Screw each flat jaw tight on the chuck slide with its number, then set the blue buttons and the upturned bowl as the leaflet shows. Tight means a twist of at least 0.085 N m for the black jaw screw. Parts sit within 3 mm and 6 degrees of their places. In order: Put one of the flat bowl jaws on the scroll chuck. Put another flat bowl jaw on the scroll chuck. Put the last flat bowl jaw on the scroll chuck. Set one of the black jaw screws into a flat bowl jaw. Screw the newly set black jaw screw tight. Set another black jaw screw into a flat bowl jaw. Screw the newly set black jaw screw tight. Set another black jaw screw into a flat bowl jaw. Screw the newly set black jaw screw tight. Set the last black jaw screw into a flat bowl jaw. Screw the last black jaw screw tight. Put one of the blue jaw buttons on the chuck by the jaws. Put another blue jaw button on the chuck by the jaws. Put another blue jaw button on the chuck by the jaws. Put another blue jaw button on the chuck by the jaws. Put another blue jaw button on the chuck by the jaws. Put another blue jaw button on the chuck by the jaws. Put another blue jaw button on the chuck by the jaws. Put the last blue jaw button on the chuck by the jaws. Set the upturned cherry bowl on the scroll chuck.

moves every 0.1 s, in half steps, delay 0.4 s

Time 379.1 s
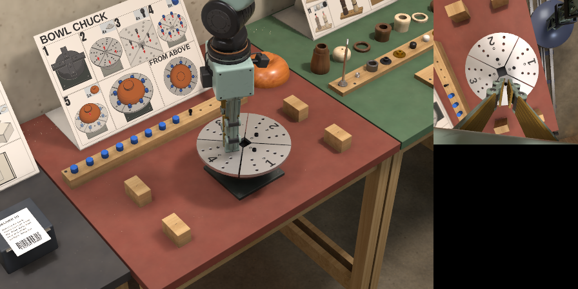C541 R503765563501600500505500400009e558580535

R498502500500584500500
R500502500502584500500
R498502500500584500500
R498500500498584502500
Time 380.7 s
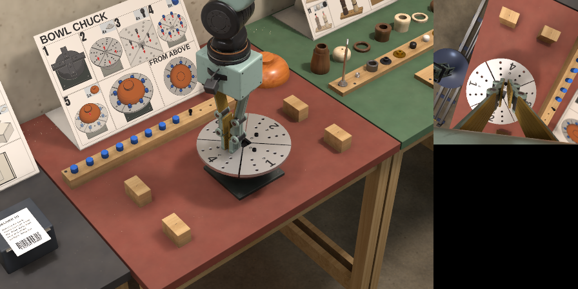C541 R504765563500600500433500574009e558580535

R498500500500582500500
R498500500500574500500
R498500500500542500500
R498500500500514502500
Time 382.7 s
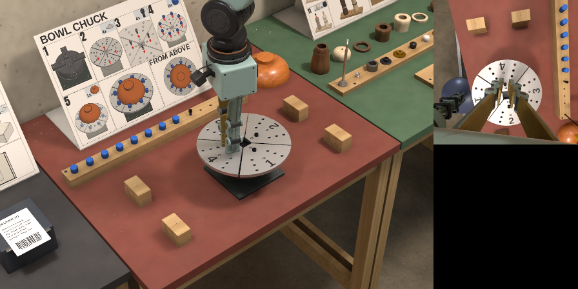C541 R504765563500600500450500587016e559580535

R500500500500416500500
R500500500500416500500
R500500500500418500500
R500500500500418500500
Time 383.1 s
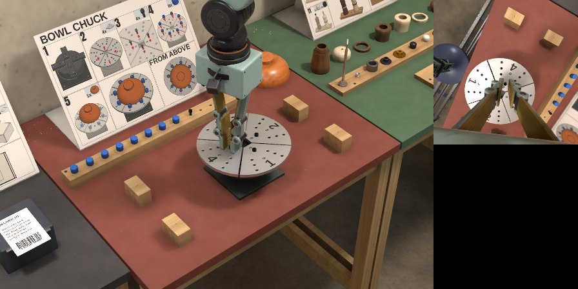C541 R504765563501600500409501542016e558580535

R502500500500416500500
R500500500500416500500
R500500500500416500500
R500500500500418498500
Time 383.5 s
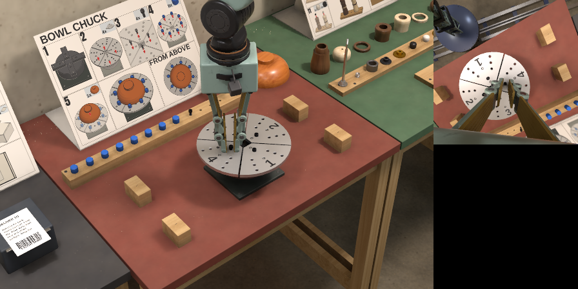C541 R504765563500600500402500483016e559580535

R500500500500418498500
R498502500500418500500
R500500500500416500500
R500500500500418500500
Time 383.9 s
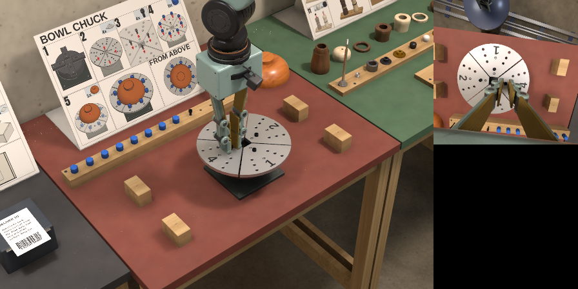C541 R503765563501600500430501428016e559580535

R500500500500416500500
R500500500500416500500
R500500500500418500500
R500500500500418500500
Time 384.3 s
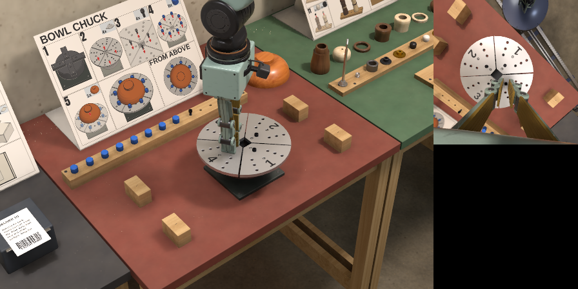C541 R503765563501600501484501401016e558580535

R500500500500418500500
R500500500500416500500
R500500500500416500500
R500500500500416500500
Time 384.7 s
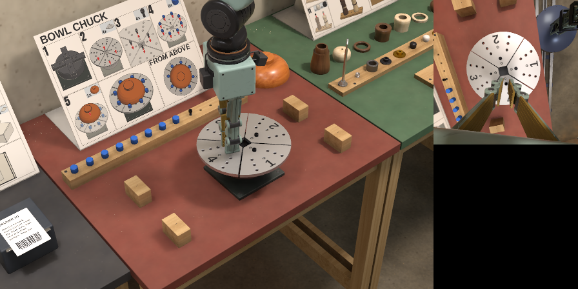C541 R503765563500600501544501410016e558580535

R500500500500418500500
R500500500500418500500
R500502500500416500500
R500502500500416500500
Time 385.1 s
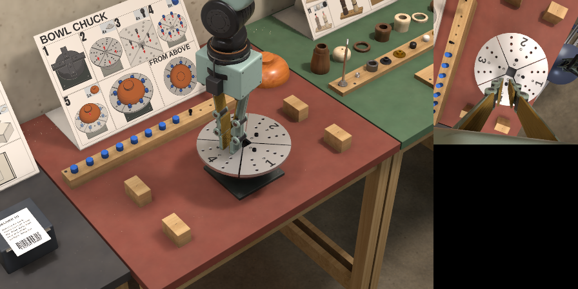C541 R503765562500600501588500452016e558580535

R500500500500418500500
R500500500500418500500
R500500500500416500500
R500502500500416500500
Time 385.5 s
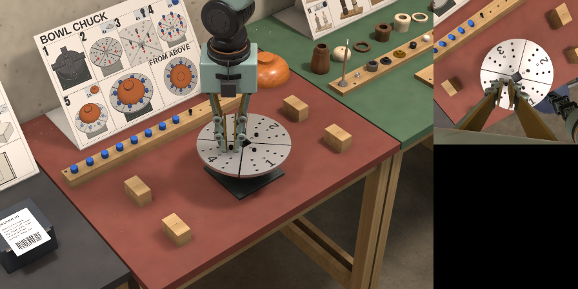C541 R503765562500600501599500512016e558580536

R502500500500434500492
R502500500500468500500
R500500500500510500500
R500500500500550500500
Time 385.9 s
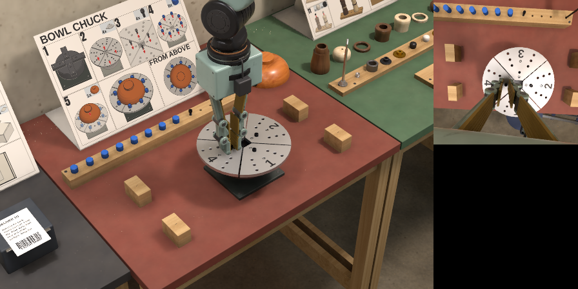C541 R504765562499600500575500567016e558580536

R500500500500574500500
R500500500500584500500
R500500500500584500500
R500500500500582500500
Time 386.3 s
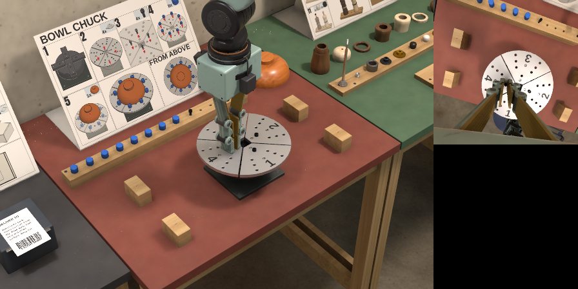C541 R504765562499600500575500566009e558580536

R500500500500582500500
R500500500500584500500
R500500500500584500500
R498500500500582500500
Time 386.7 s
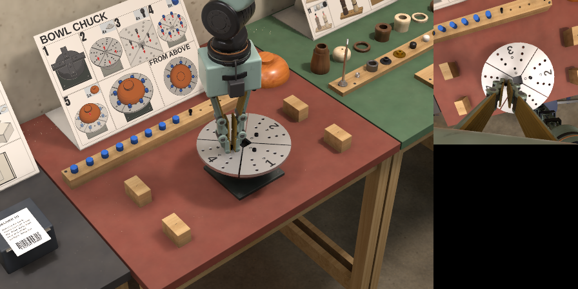C541 R504765562500600501599500511009e558580536

R498500500500582500500
R498500500500584500500
R498500500500584500500
R498500500500582502500
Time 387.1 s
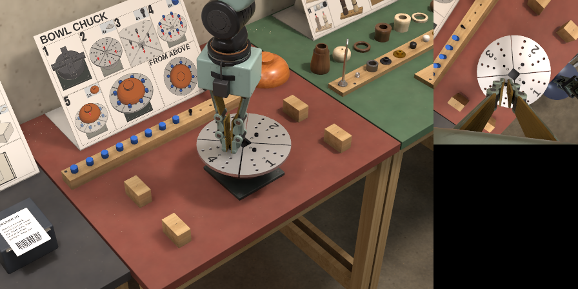C541 R504765562500600501587500452009e558580536

R498500500500582502500
R498500500500582500500
R498500500500582500500
R498500500500584500500
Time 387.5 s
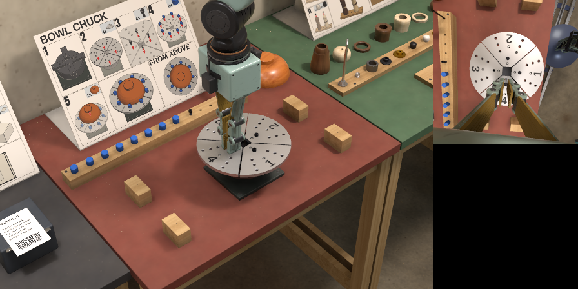C541 R504765563501600501544500410009e558580536

R498500500500584502500
R498500500500584500500
R498500500500582500500
R496500503500582500500
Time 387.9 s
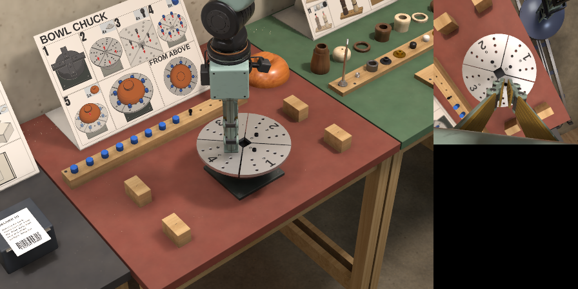C541 R504765563501600500484501401009e558580536

R498500502500582502500
R498500502500582502500
R498500502500584500500
R498498502500584500500
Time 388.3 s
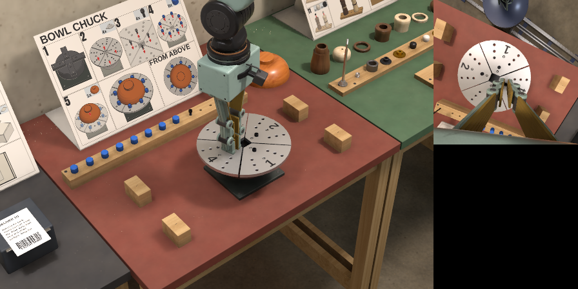C541 R504765563501600500430501429009e558580536

R498498502502582500500
R498498502502582502500
R498498502500584502500
R498498502500584502500
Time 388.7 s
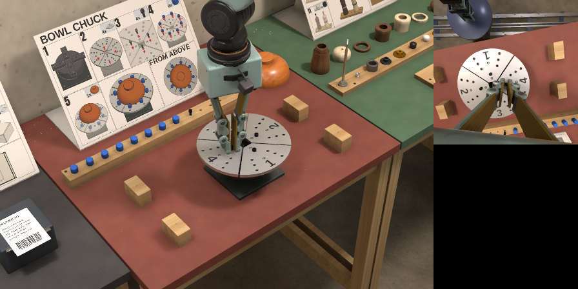C541 R504765563501600499402501482009e558580536

R498498502500582500500
R500498502500582500500
R500498502500584500500
R500498502502582500500
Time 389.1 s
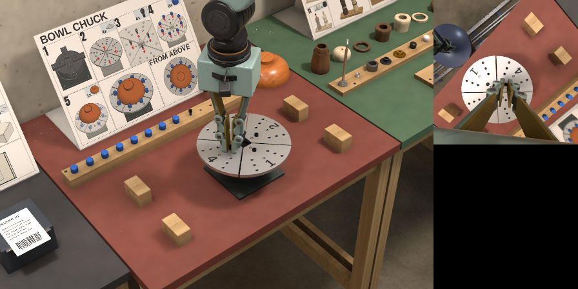C541 R504765563500600499409500542009e558580536

R500498502502582500500
R500498502500582502500
R500498502500584502500
R500498502500584500500
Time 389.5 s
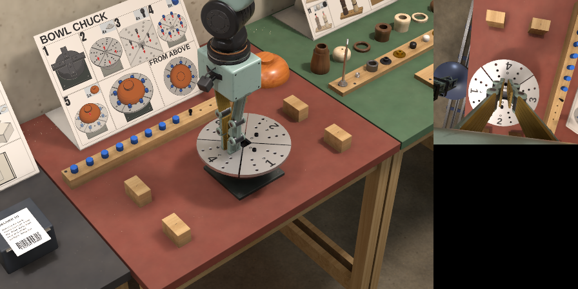C541 R504765563500600499450501586009e558580536

R500498502500562500500
R500498502500528500500
hold
hold
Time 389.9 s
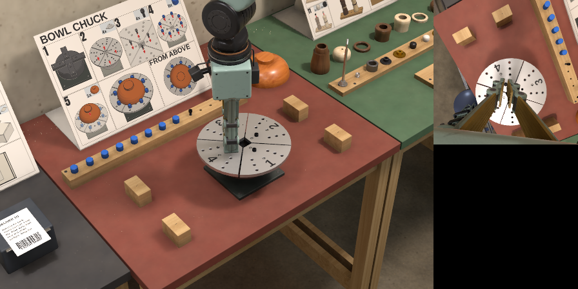C541 R504765563500600500509500600009e558580536

R500498502502498500507
hold
hold
hold
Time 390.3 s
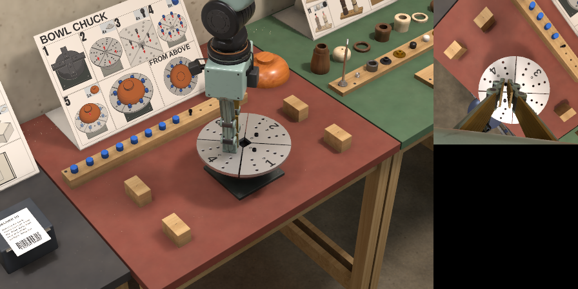C541 R504765562500600499522501598009e558580536

R500500498500492500500
R500500498500462500500
R502500500500432500500
R500500500500418500500
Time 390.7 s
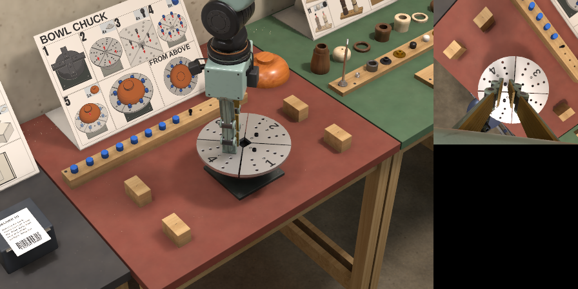C541 R504765563500600500521500598016e558580536

R500500500500416500500
R500500500500416500500
R500500500500418500500
R500500500500418498500
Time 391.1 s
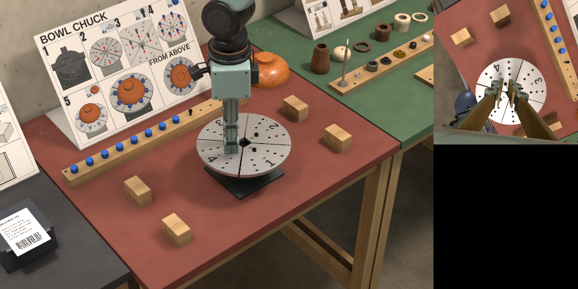C541 R504765563500600500480500598016e558580535

R500500500500416498500
R500500500500416500500
R500500500500418500500
R500500500500418500500
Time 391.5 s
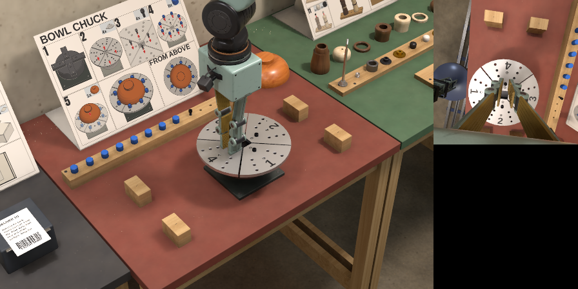C541 R504765563500600500428500569016e558580535

R500500500500418500500
R500500500500416500500
R500500500500418500500
R500500500500418498500
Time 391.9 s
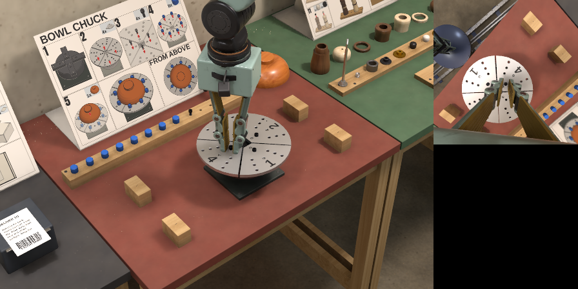C541 R504765563500600500401500515016e558580535

R500500502500416498500
R500500500500416500500
R500500500500418500500
R500500500500418500500
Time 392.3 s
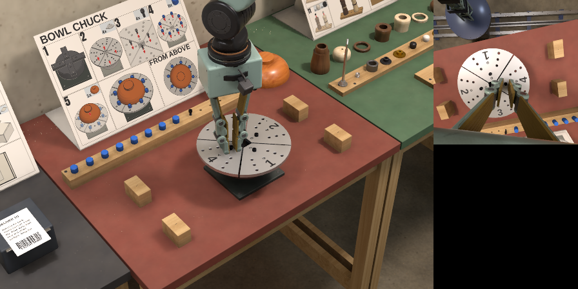C541 R504765563501600500411501455016e558580535

R498500500500418500500
R500500500500416500500
R500500500500416500500
R500500500500418500500
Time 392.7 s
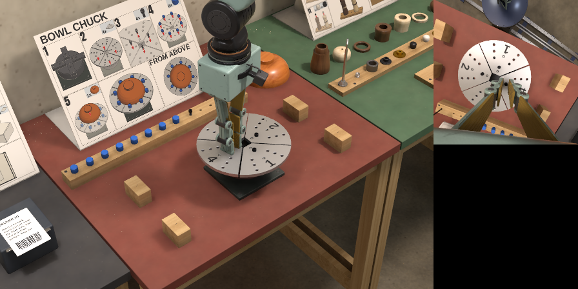C541 R503765563501600500453501412016e558580536

R500500500500418500500
R500500500500418500500
R500500500500416500500
R500500500500416500500
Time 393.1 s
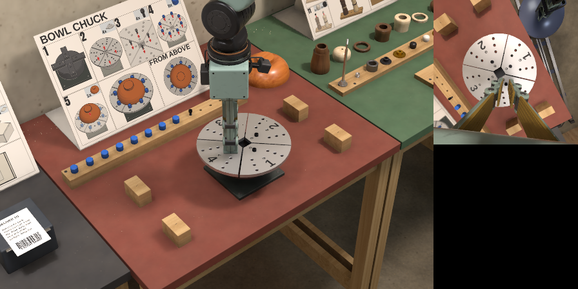C541 R503765563500600501512501401016e558580536

R500500500500418500500
R500500500500418498500
R500500500500418498500
R500500500500418500500
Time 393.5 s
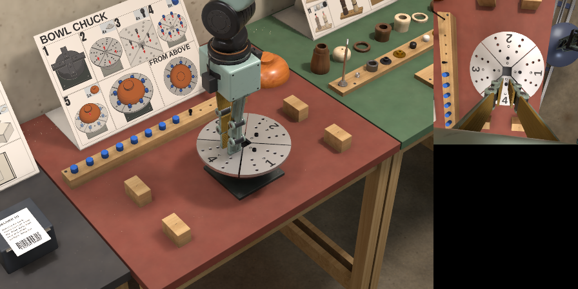C541 R503765563500600501568501426016e558580536

R500500500500416500500
R502500500500416500500
R500500500500418500500
R500498500500418500500
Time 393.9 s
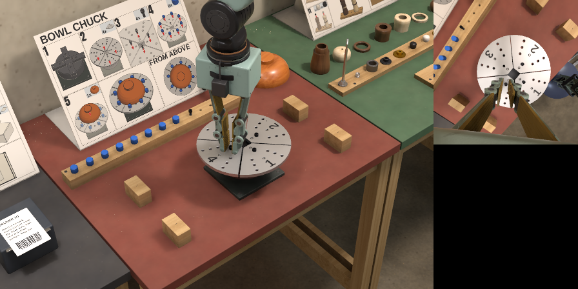C541 R504765562500600501598500478016e558580536

R500498500500418500500
R500500500500416500500
R500500500500430500492
R500500500500464500500
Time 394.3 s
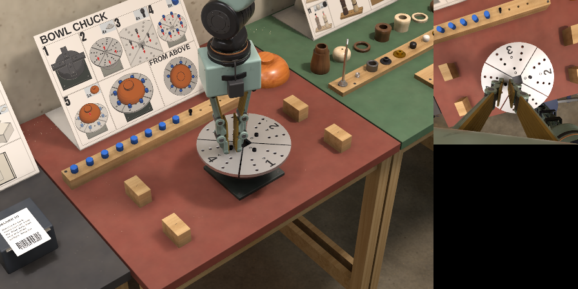C541 R504765562500600501592500538016e558580535

R500500500500506500500
R500500500500546500500
R500500500500572500500
R500500500500584500500
